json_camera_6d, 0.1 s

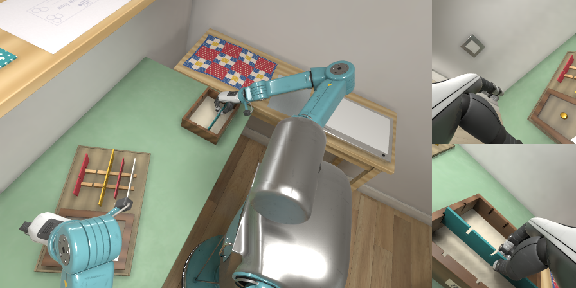R 22 -142 1211, -26 53 81, -86 -51 6, 0, tips 14 40 124, 20 54 125, 4 55 125. L -307 196 561, -19 55 81, 92 38 -4, 96, tips 15 12 123, 21 -106 124, 4 -106 125. Base. Camera 1779, 19 -55 -81
{"right": {"position": [0.022, -0.142, 1.211], "rotation": [-0.443, 0.679, -0.585, -0.859, -0.508, 0.061], "gripper": 0.000, "thumb": [0.014, 0.040, 0.124], "index": [0.020, 0.054, 0.125], "middle": [0.004, 0.055, 0.125]}, "left": {"position": [-0.307, 0.196, 0.561], "rotation": [0.329, -0.742, 0.584, 0.924, 0.380, -0.038], "gripper": 0.096, "thumb": [0.015, 0.012, 0.123], "index": [0.021, -0.106, 0.124], "middle": [0.004, -0.106, 0.125]}, "base": [0.000, 0.000, 0.000]}

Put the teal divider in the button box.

{"right": {"position": [0.021, -0.140, 1.213], "rotation": [-0.443, 0.679, -0.585, -0.859, -0.509, 0.060], "gripper": 0.000, "thumb": [0.015, 0.049, 0.121], "index": [0.020, 0.049, 0.123], "middle": [0.004, 0.053, 0.124]}, "left": {"position": [-0.307, 0.196, 0.561], "rotation": [0.329, -0.742, 0.584, 0.924, 0.380, -0.038], "gripper": 0.096, "thumb": [0.015, 0.012, 0.123], "index": [0.021, -0.106, 0.124], "middle": [0.004, -0.106, 0.125]}, "base": [0.000, 0.000, 0.000]}
